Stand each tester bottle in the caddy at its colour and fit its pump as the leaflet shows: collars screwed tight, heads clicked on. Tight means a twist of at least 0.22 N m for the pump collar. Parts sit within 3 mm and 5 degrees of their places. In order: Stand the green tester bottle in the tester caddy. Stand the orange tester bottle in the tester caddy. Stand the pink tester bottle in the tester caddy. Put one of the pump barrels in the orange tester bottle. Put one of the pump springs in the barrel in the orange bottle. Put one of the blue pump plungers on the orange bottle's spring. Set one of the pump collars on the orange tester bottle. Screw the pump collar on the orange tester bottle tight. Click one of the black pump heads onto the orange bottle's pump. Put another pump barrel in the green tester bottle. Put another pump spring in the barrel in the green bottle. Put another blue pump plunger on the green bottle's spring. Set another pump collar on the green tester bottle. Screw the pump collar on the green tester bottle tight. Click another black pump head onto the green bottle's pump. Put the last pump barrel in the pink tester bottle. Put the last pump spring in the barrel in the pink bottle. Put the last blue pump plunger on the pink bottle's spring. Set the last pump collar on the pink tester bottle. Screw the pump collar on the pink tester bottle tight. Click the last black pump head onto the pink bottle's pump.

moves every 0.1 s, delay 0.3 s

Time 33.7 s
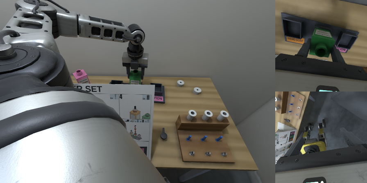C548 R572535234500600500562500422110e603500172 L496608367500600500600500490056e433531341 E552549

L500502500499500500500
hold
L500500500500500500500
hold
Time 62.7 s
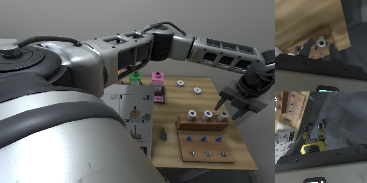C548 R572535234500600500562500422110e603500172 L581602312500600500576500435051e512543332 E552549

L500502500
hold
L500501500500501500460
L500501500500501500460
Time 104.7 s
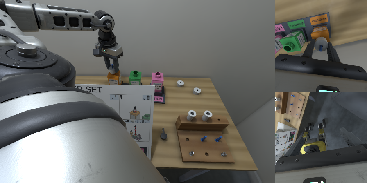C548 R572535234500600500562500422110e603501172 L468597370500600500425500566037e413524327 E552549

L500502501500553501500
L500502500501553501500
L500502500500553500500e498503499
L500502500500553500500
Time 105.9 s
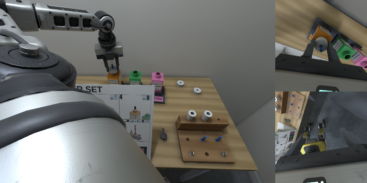C548 R572535234500600500562500422110e603501172 L469598370500600500600500510037e414523327 E552549

L499502500500530501500
L500502500500516500500
hold
L499502500500501501500
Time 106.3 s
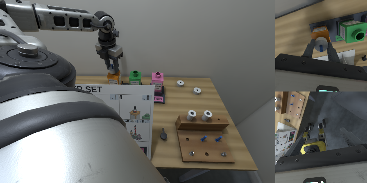C548 R572535234500600500562500422110e603500172 L469598370500600500581500441037e414524327 E552549

hold
hold
L500500500500500500500
hold
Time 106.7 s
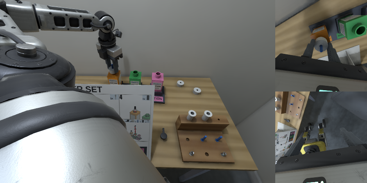C548 R572535234500600500562500422110e603500172 L469598370500600500577500437037e414524327 E552549

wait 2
L500501500500498500515
L499502500500495500509
L499502500500485500500
L500500500500473500500
L500499500500461500500
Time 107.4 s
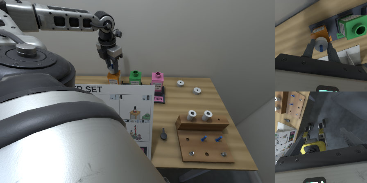C548 R572535234500600500562500422110e603500172 L469598370500600500578500437037e414524327 E552549

L500500500500452500500
L500500500500448500500
L500500500500448500500
L500500500500448500500
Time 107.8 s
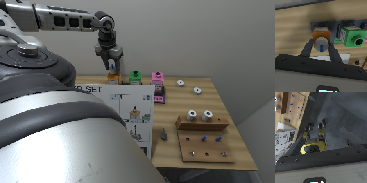C548 R572535234500600500562500422110e603500172 L468598370500600500598500481046e414523327 E552549

L501500500500448500500e499503500
L501500500500448500500
L500500500500448500500
L500500500500447500500
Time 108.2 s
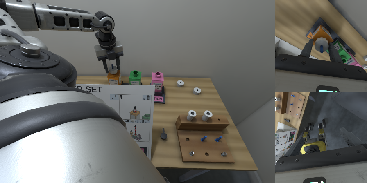C548 R572535234500600500562500422110e603500172 L468598370500600500582500557046e414524327 E552549

L500500500500447499500
L500500500500448499500
L500500500500448500500
L500500500500448500500
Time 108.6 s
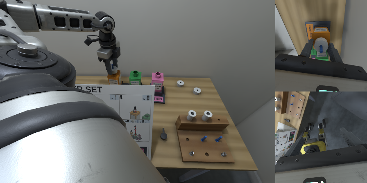C548 R572535234500600500562500422110e603500172 L468598370500600500526500597046e414524327 E552549

L500500500500448500500e499504500
L500500500500448500500
L500500501500448500500
L500501500500448500500
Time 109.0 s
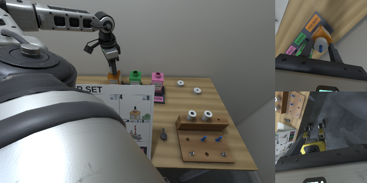C548 R572535234500600500562500422110e603500172 L468598370500600500441500580046e414524327 E552549

L501500500500447500500
L500500500500447500500
L500500500500448500500
L500500500500448500500
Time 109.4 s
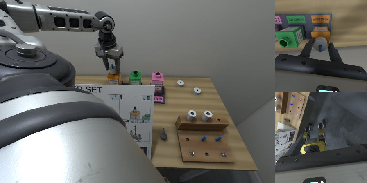C548 R572535234500600500562500422110e603501172 L468598371500600500401500514046e414524327 E552549

L500500499500450500500
L500500500500459500500
L500500500500470500486
L500500500500483500500
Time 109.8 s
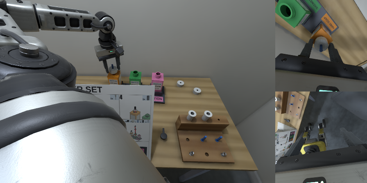C548 R572535234500600500562500422110e603501172 L468598370500600500421500439046e414523327 E552549

L500500500500496500500
L499500500500512500500e498504499
L499500500500526500500
L500500500500539500492
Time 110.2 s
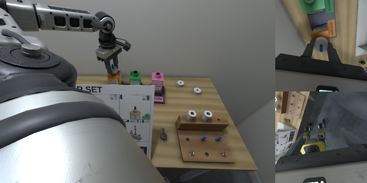C548 R572535234500600500562500422110e603501172 L469598370500600501449500414038e414523327 E552549

L500500500500549500500
L500500499500552500500
L500500499500553501500
L500500499500553501500
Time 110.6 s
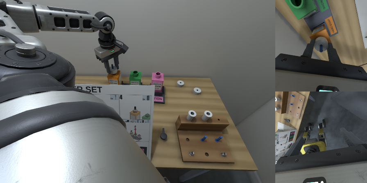C548 R572535234500600500562500422110e603501172 L468598370500600500416501445038e414524327 E552549

L499500500500553501500
L499500500500553500500
L499501500500552501500e499504500
L499501500500552501500
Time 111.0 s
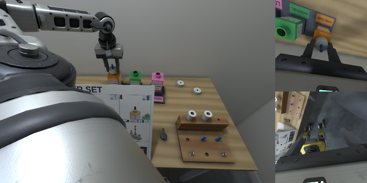C548 R572535234500600500562500422110e603501172 L469598370500600501401500513038e414524327 E552549

L499501500500553501500
L499501500500553501500
L499501500500553501500
L500501500500553500500
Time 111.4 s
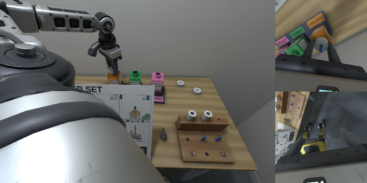C548 R572535234500600500562500422110e603501172 L469598370501600500448500586038e414524327 E552549

L500501500500553500500
L500501500500553500500
L500501500500553500500
L500501500500553500500
